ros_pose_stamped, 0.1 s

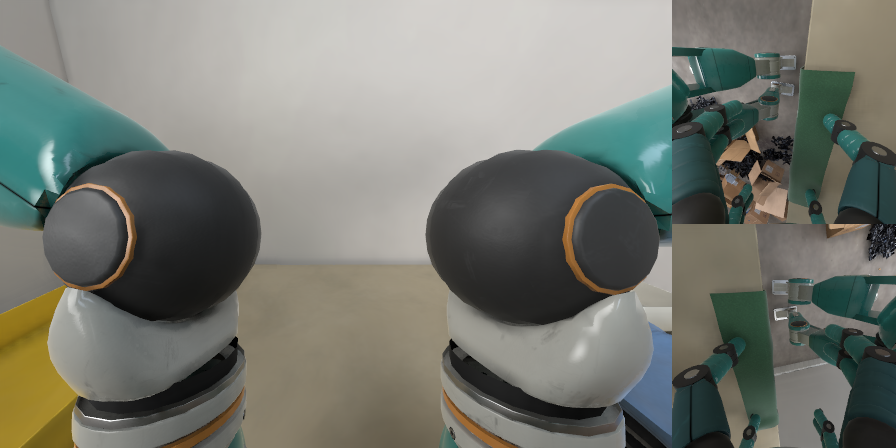R 238 -77 31, -27 0 -96, -96 -2 27, 89, tips 0 -53 146, 12 53 147, -12 53 147. L 238 71 31, -27 0 -96, 96 -1 -27, 89, tips 0 53 145, 12 -53 146, -12 -53 147. Base. Head 0 14. Camera 200 0 287, 97 0 -25, 0 -100 0
right_pose: {position: {x: 0.2375, y: -0.0772, z: 0.0311}, orientation: {x: 0.706, y: -0.695, z: -0.096, w: 0.094}}
right_gripper: {position: 0.0890}
right_thumb: {thumb_x: 0.0000, thumb_y: -0.0530, thumb_z: 0.1462}
right_index: {index_x: 0.0115, index_y: 0.0529, index_z: 0.1466}
right_middle: {middle_x: -0.0115, middle_y: 0.0534, middle_z: 0.1468}
left_pose: {position: {x: 0.2384, y: 0.0711, z: 0.0312}, orientation: {x: -0.703, y: -0.698, z: 0.098, w: 0.095}}
left_gripper: {position: 0.0894}
left_thumb: {thumb_x: 0.0000, thumb_y: 0.0534, thumb_z: 0.1453}
left_index: {index_x: 0.0115, index_y: -0.0531, index_z: 0.1463}
left_middle: {middle_x: -0.0115, middle_y: -0.0531, middle_z: 0.1467}
base: {forward: 0.0000, left: 0.0000, turn_left: 0.000}
head: {pan: 0.002, tilt: 0.250}

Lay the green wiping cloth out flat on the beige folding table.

right_pose: {position: {x: 0.2414, y: -0.0779, z: 0.0291}, orientation: {x: 0.705, y: -0.696, z: -0.099, w: 0.097}}
right_gripper: {position: 0.0941}
right_thumb: {thumb_x: 0.0000, thumb_y: -0.0581, thumb_z: 0.1452}
right_index: {index_x: 0.0115, index_y: 0.0535, index_z: 0.1464}
right_middle: {middle_x: -0.0115, middle_y: 0.0537, middle_z: 0.1467}
left_pose: {position: {x: 0.2413, y: 0.0711, z: 0.0293}, orientation: {x: -0.701, y: -0.699, z: 0.101, w: 0.100}}
left_gripper: {position: 0.0932}
left_thumb: {thumb_x: 0.0000, thumb_y: 0.0574, thumb_z: 0.1463}
left_index: {index_x: 0.0115, index_y: -0.0530, index_z: 0.1462}
left_middle: {middle_x: -0.0115, middle_y: -0.0529, middle_z: 0.1466}
base: {forward: 0.0001, left: -0.0002, turn_left: 0.000}
